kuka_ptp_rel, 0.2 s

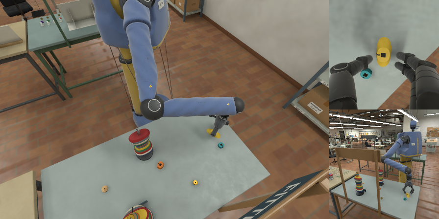R joints 38 57 -51 92 -83 -26 43, 668 -487 53, 0 0 -100, 32 95 0, 61, tips 0 -42 176, 15 41 178, -15 41 178. Torso joints 894. Base. Camera 476 -1096 1076, -16 55 -82, 96 27 -1

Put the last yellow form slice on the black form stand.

PTP_REL {A1 1.78, A2 0.68, A3 -4.52, A4 -0.33, A5 3.13, A6 1.10, A7 -0.14}
GRIP(61.5)
